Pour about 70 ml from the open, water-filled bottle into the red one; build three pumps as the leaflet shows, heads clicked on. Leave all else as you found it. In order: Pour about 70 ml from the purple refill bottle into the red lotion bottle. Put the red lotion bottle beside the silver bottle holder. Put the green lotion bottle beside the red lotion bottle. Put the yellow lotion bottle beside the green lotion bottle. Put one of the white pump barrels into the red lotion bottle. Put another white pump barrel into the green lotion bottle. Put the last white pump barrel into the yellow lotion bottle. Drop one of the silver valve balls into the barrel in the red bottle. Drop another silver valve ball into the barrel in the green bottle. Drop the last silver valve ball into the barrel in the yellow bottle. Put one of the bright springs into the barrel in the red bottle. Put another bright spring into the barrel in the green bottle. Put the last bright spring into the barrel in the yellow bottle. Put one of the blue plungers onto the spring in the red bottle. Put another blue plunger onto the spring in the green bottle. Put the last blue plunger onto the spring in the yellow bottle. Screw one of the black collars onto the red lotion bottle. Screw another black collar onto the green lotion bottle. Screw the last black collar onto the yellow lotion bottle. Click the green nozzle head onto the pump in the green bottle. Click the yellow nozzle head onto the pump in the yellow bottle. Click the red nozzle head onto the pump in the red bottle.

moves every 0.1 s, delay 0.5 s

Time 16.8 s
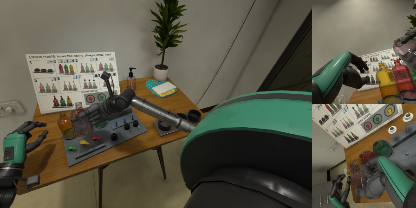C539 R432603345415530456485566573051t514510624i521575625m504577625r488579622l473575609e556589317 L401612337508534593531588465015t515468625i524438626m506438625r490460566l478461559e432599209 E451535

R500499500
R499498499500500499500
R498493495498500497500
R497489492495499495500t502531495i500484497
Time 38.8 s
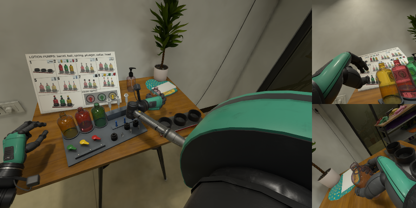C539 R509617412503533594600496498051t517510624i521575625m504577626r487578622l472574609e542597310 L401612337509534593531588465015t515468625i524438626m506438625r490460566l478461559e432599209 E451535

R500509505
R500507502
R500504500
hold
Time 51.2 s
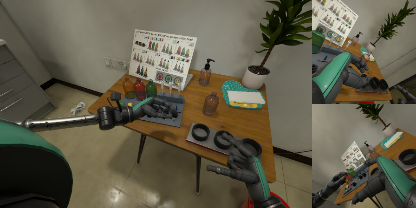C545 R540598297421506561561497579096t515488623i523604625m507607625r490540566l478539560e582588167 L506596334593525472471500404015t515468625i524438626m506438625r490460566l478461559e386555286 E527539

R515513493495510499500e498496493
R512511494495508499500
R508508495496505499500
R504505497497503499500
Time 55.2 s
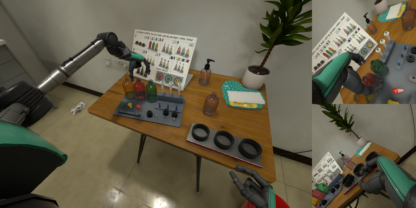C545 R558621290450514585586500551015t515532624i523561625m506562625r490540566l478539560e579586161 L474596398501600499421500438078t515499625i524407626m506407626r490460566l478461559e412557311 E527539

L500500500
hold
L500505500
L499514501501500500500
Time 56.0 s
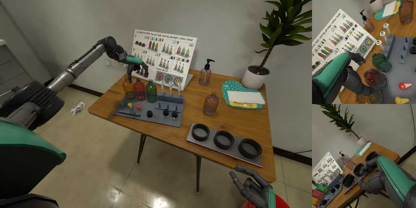C545 R558621290450514585586500551015t515532624i523561625m506562625r490540566l478539560e579586161 L471602402501600500417500444078t515499625i524407626m506407626r490460566l478461559e418559314 E527539

L499511500
hold
hold
Li500502500m500502500
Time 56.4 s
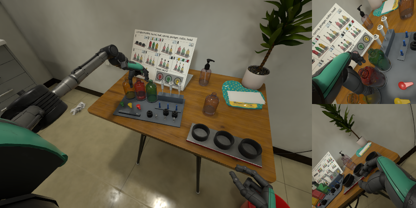C545 R558621290450514585586500551015t515532624i523561625m506562625r490540566l478539560e579586161 L471612403501600500417501444078t515499625i524407626m506407626r490460566l478461559e419562313 E527539

Lt500498500i500504500m500505500
hold
Lt500498500i500504500m500505500
Lt500498500i500504500m500505500
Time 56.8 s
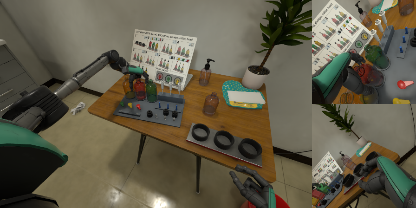C545 R558621290450514585586500551015t515532624i523561625m506562625r490540566l478539560e579586161 L471616403501600500417501444078t515499625i524407626m506407626r490460566l478461559e419563313 E527539

Li500504500m500505500
Lt500498500i500504500m500505500
Li500504500m500505500
Lt500498500i500504500m500505500
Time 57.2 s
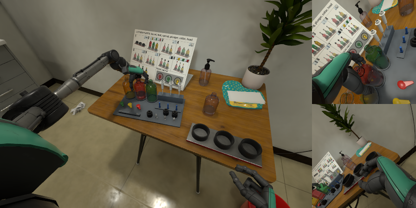C545 R558621290450514585586500551015t515532624i523561625m506562625r490540566l478539560e579586161 L471616403501600500417501444072t515498625i524410626m506411626r490460566l478461559e419563313 E527539

Lt500498500i500504500m500505500
Li500505500m500506500
Lt500498500i500505500m500506500
Lt500501500i500505500m500500499
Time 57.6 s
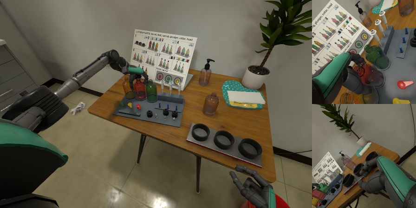C545 R558621290450514585586500551015t515532624i523561625m506562625r490540566l478539560e579586161 L471616403501600500417501444065t515496625i524415626m506417626r490460566l478461559e419563313 E527539

Lt500502500i500502500
Lt500494500i500502500m500504499
Lt501487500i499506499m500508499r500500497l501500498
Lt501482499i499509498m500510498
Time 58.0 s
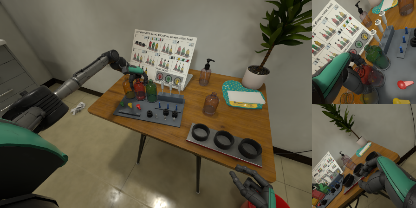C545 R558621290450514585586500551015t515532624i523561625m506562625r490540566l478539560e579586161 L471615403501600500417501444057t515494625i524421626m506423626r490460566l478461559e419563313 E527539

Lr500500497l501500497
Lt501482499i499509499m500509498r500500497
Li499509499l501500498
Lr500500497l500500498
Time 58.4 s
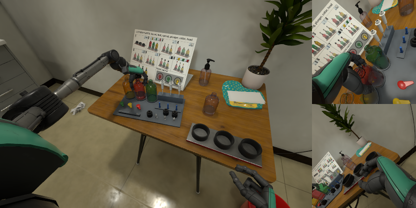C545 R558621290450514585586500551015t515532624i523561625m506562625r490540566l478539560e579586161 L471615403501600500417501444056t515494625i524423626m506425625r490460566l479461559e419563313 E527539

L500498500l500500498
L500490500t500483499r500499497l500500498
L500479500
L500473500r500499498l500499498
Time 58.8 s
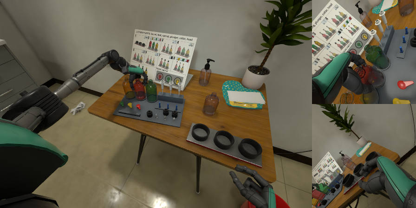C545 R558621290450514585586500551015t515532624i523561625m506562625r490540566l478539560e579586161 L471616403501600500417501444053t515493625i524424625m506426625r490460562l479461556e419563313 E527539

L500471499
L501471500
L500471500t501482499r499499499l500499499
L500472500
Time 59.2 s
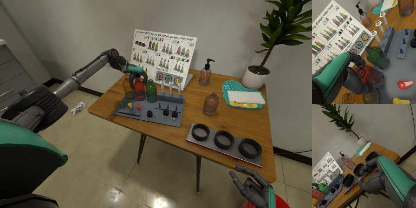C545 R558621290450514585586500551015t515532624i523561625m506562625r490540566l478539560e579586161 L471613403501600500417501444053t515494625i524424625m506426625r490459559l479461553e419563313 E527539

L500471500
L502469498r500499499l500499499
L504468496
L509468491
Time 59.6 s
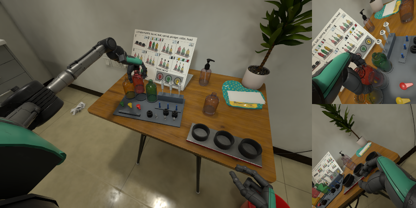C545 R558621290450514585586500551015t515532624i523561625m506562625r490540566l478539560e579586161 L471602403501600501417501444053t515494625i524424625m506426625r490459557l479460552e417559314 E527539

L514470486
L521479480
L527489475e493498497
L533499468e492500495
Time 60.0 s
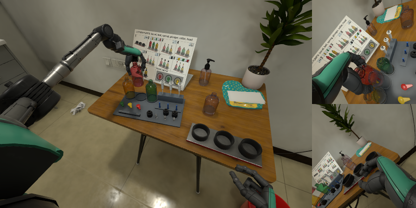C545 R558621290450514585586500551015t515532624i523561625m506562625r490540566l478539560e579586161 L471591402501600501417501444053t515494625i524424625m506426625r490458556l478459551e417555315 E527539

L536502465
L538507462499500500500
L538510462
L538513463
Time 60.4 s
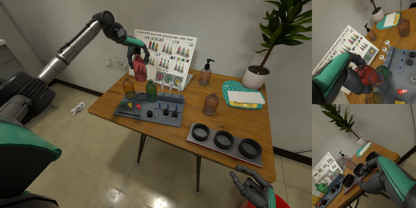C545 R558621290450514585586500551015t515532624i523561625m506562625r490540566l478539560e579586161 L476579397501600501417501444053t515494625i524424625m506426625r490457556l478458551e415553315 E527539

L538515464
L538516464
L537516464
L537517463
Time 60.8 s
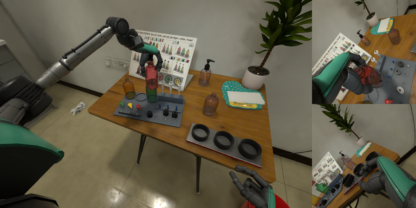C545 R558622290450514585586500551015t515532624i523561625m506562625r490540566l478539560e579586161 L493581381500600501417501444053t515494625i524424625m506426625r490457556l478458551e413554313 E527539

L537516463
L537516464e520512504
L537516464e522512504
L537516464500501500500
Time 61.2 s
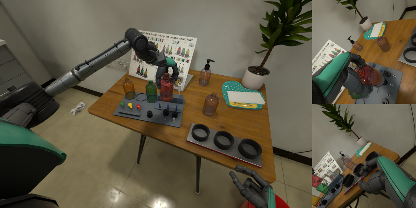C545 R558621290450514585586500551015t515532624i523561625m506562625r490540566l478539560e579586161 L506586368501600501418501443053t515494625i524424625m506426625r490457556l478458551e415559313 E527539

L535515465
L530513470
L524511476
L515512484
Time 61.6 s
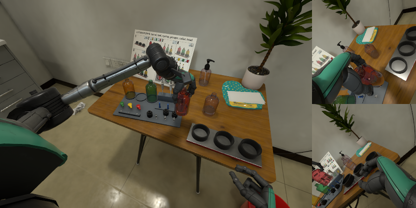C545 R558621290450514585586500551015t515532624i523561625m506562625r490540566l478539560e579586161 L524594351501600501418501443053t515494625i524424625m506426625r490457556l478458551e422564314 E527539

L508513491
L504508497
hold
hold
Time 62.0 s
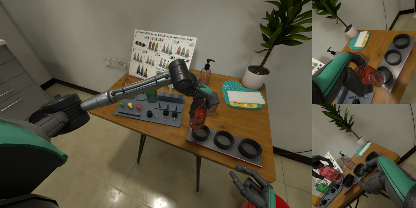C545 R558621290450514585586500551015t515532624i523561625m506562625r490540566l478539560e579586161 L537600338501600501417501444053t515494625i524424625m506426625r490457556l478458551e432570315 E527539

hold
L501504501502499500500
L502510502503499500500
L501516501
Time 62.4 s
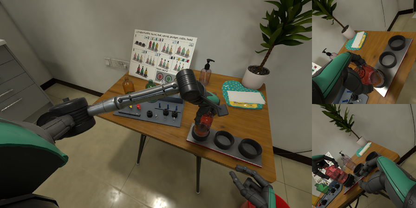C545 R558621290450514585586500551015t515532624i523561625m506562625r490540566l478539560e579586161 L541604334501600501417501444053t515494625i524424625m506426625r490457556l478458551e436573314 E527539

L500517501501500500500
L499518500
L500514500t502482499m500510497
L500508499
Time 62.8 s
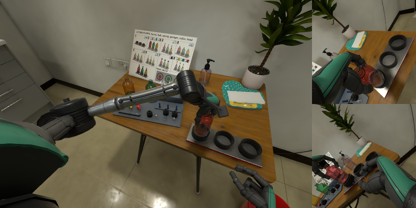C545 R558621290450514585586500551015t515532624i523561625m506562625r490540566l478539560e579586161 L541605335501600502418502443053t515494625i524424625m506426625r490457556l478458551e436573314 E527539

hold
hold
Lt501491500i500504500m500505499
Lt500501500i500501500m500501500
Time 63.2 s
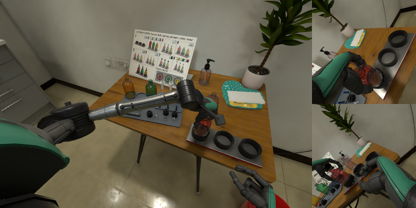C545 R558621290450514585586500551015t515532624i523561625m506562625r490540566l478539560e579586161 L541612335501600504418503443053t515493625i524424625m506426625r490457556l478458551e436575312 E527539

Li500499500m500499500
Lt500501500i500498500m500499500
Lt500502500i500498500m500498500
Lt500503500i500498500m500498500
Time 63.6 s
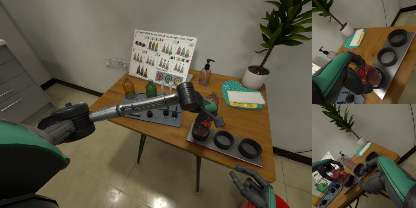C545 R558621290450514585586500551015t515532624i523561625m506562625r490540566l478539560e579586161 L541613335501600504418503443053t515493625i524424625m506426625r490457556l478458551e436576311 E527539

Lt500508500i500488500m500487500r500500503l500501503
L500500500t500508500i500486500m500480499r500501504
Lt501504500m500485500r500502507l501502506
Lt501499500m500495500l501501503
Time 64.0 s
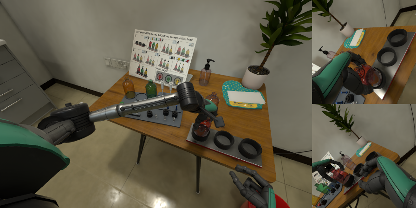C545 R558621290450514585586500551015t515532624i523561625m506562625r490540566l478539560e579586161 L541613335501600504418503443058t514495625i524422626m506424625r490457556l478458551e436576311 E527539

L500493500t500497500r500500504l501502503
L499481501t500497500r500500502l501501503
L496473505m500501500r500500502e498488508
L491473511
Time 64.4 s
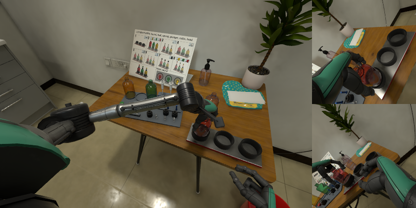C545 R558621290450514585586500551015t515532624i523561625m506562625r490540566l478539560e579586161 L541614335501600503418503443080t514504625i524409626m506407625r490458559l478459553e436576311 E527539

L484478519r500500501l500500501
L477486526
L471493533499500500500
L467495538
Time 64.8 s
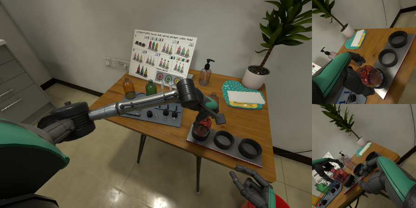C545 R558621290450514585586500551015t515532624i523561625m506562625r490540566l478539560e579586161 L541609335501600504418503443079t515500625i524407626m506406625r490459564l479461558e436575312 E527539

L464495541
L463495542
L463495542
L463495542499500500500
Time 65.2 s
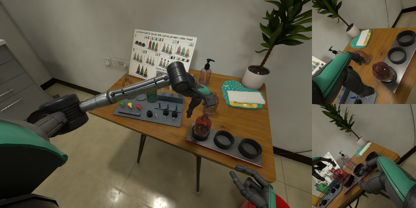C545 R558621290450514585586500551015t515532624i523561625m506562625r490540566l478539560e579586161 L534601344501600504418503443078t515500625i524407626m506406625r490459566l479461559e431570314 E527539

L463495542
L464495542e492488501
L464495542
L464494541
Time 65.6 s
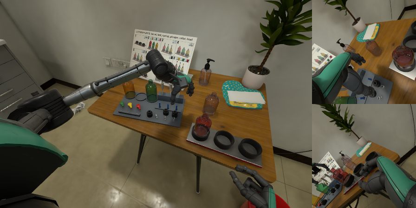C545 R558621290450514585586500551015t515532624i523561625m506562625r490540566l478539560e579586161 L519599361501600503417502444078t515500625i524407626m506406625r490459566l479461559e422565313 E527539

L467495538
L471496532500500500500
L477499525
L484503519
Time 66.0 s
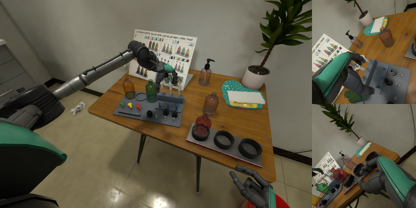C545 R558621290450514585586500551015t515532624i523561625m506562625r490540566l478539560e579586161 L506598376501600502417501444078t515500625i524407626m506406625r490459566l479461559e418561313 E527539

L490510512
L495516506
L497515502
hold
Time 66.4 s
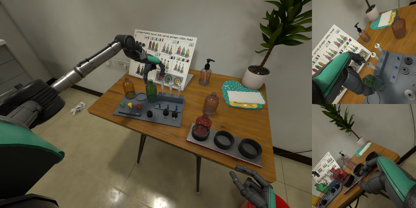C545 R558621290450514585586500551015t515532624i523561625m506562625r490540566l478539560e579586161 L492596392501600501417501444078t515500625i524407626m506406625r490459566l479461559e418558315 E527539

L500501500
hold
hold
hold
